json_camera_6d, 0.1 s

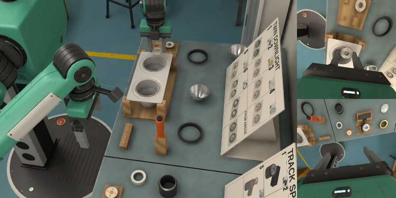R -146 65 965, 6 67 74, -19 74 -65, 110. L 34 -191 1439, 6 67 74, 99 7 -15, 39. Base. Camera 1868, -6 -67 -74
{"right": {"position": [-0.146, 0.065, 0.965], "rotation": [0.980, 0.102, -0.173, -0.192, 0.737, -0.648], "gripper": 0.110}, "left": {"position": [0.034, -0.191, 1.439], "rotation": [0.147, -0.739, 0.657, 0.987, 0.066, -0.147], "gripper": 0.039}, "base": [0.000, 0.000, 0.000]}

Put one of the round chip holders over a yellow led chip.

{"right": {"position": [-0.146, 0.065, 0.965], "rotation": [0.979, 0.102, -0.174, -0.192, 0.736, -0.649], "gripper": 0.110}, "left": {"position": [0.020, -0.168, 1.418], "rotation": [0.160, -0.736, 0.658, 0.985, 0.074, -0.156], "gripper": 0.036}, "base": [0.000, 0.000, 0.000]}
